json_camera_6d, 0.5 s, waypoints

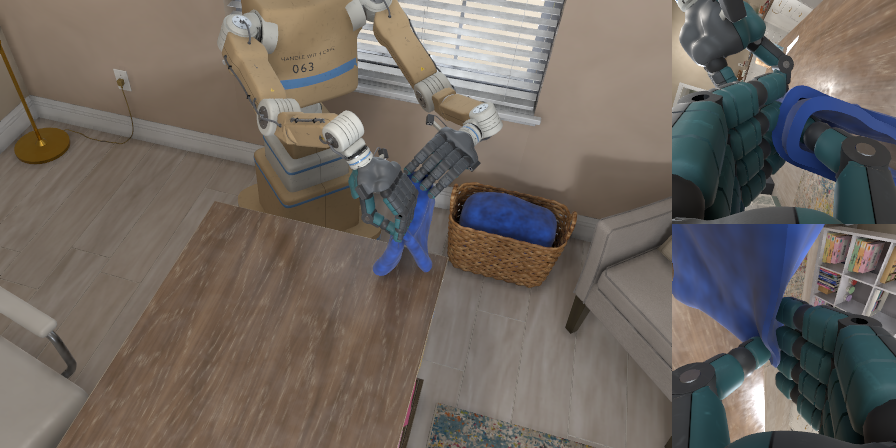R 155 -2 1545, 52 79 32, 77 -27 -58, 2, tips 0 -27 178, 43 2 183, 14 2 183, -14 2 183, -43 1 183. L 220 -111 1628, -69 63 -35, -19 31 93, 2, tips 0 19 180, 43 -8 184, 14 -8 184, -14 -8 184, -43 -8 184. Camera 2145, 0 -68 -73
{"right": {"position": [0.155, -0.002, 1.545], "rotation": [0.367, -0.551, 0.749, 0.769, -0.274, -0.578], "gripper": 0.002, "thumb": [0.000, -0.027, 0.178], "index": [0.043, 0.002, 0.183], "middle": [0.014, 0.002, 0.183], "ring": [-0.014, 0.002, 0.183], "little": [-0.043, 0.001, 0.183]}, "left": {"position": [0.220, -0.111, 1.628], "rotation": [-0.700, -0.708, 0.093, -0.191, 0.311, 0.931], "gripper": 0.002, "thumb": [0.000, 0.019, 0.180], "index": [0.043, -0.008, 0.184], "middle": [0.014, -0.008, 0.184], "ring": [-0.014, -0.008, 0.184], "little": [-0.043, -0.008, 0.184]}}

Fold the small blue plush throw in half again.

{"right": {"position": [0.155, -0.001, 1.542], "rotation": [0.366, -0.550, 0.751, 0.769, -0.276, -0.577], "gripper": 0.000, "thumb": [0.000, -0.008, 0.171], "index": [0.043, -0.007, 0.179], "middle": [0.014, -0.007, 0.179], "ring": [-0.014, -0.007, 0.179], "little": [-0.043, -0.007, 0.179]}, "left": {"position": [0.220, -0.112, 1.627], "rotation": [-0.702, -0.704, 0.105, -0.180, 0.319, 0.931], "gripper": 0.000, "thumb": [0.000, -0.007, 0.169], "index": [0.043, 0.003, 0.179], "middle": [0.014, 0.003, 0.179], "ring": [-0.014, 0.003, 0.179], "little": [-0.043, 0.003, 0.179]}}
